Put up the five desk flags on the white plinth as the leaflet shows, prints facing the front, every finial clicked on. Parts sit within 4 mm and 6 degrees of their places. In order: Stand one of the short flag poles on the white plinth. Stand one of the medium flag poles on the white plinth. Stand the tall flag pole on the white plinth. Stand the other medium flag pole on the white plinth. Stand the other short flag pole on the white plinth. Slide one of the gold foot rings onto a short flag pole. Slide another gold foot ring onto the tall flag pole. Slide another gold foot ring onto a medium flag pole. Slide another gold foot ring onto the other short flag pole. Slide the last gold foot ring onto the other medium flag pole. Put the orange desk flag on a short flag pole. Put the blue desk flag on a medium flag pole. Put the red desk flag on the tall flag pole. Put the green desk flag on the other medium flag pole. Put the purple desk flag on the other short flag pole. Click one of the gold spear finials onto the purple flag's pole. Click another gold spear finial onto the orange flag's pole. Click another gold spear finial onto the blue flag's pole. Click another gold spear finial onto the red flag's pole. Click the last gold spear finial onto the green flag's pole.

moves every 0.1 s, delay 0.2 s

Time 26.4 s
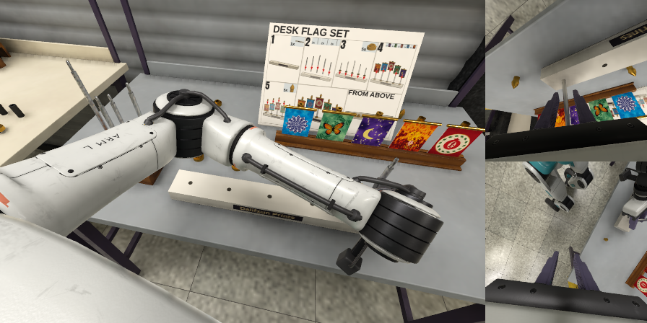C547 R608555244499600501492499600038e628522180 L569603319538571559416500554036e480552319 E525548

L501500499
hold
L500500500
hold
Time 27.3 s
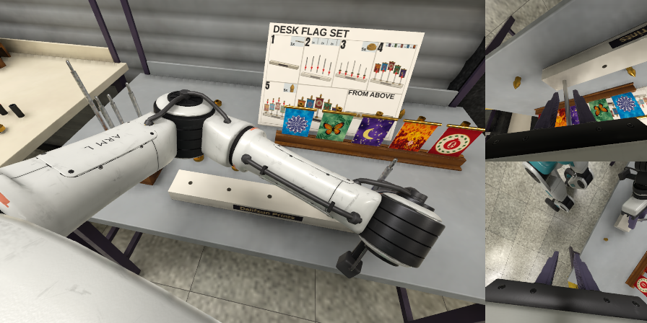C547 R608555244499600501492499600038e628522180 L568602317538571559416500554036e480552319 E525548

L478490485500501500500
L468487501500503501500e474491514
L462486513500504501500e461487519
L461488517500504500500e454489518
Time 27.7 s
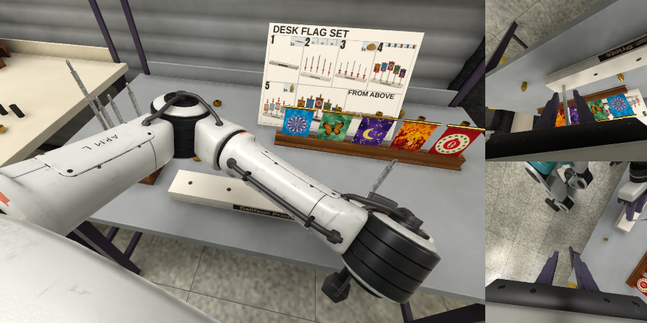C547 R608555244499600501492499600038e628522180 L560599310539571559417501555036e479553320 E525548

L463490521500503500500
L467489525500503501500
L469489529500502501500
L468491530500502500500e445488503
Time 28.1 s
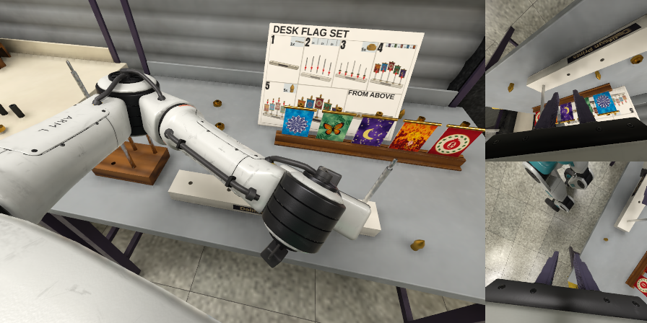C547 R608555244499600501492499600038e628522180 L543594318543571556420500560036e459549327 E525548

L468492529500502500500e446488498
L468491527500502500500e446489494
L467491525500502500500
L465491523500503500500
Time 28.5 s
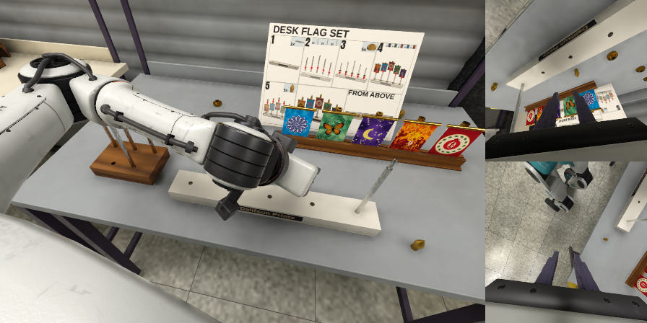C547 R608555244499600501492499600038e628522180 L529589331545571555422500563036e435544329 E525548

L462490520500503500500
L458492517500503501500
L458492515500504501500
L459492514500504500500
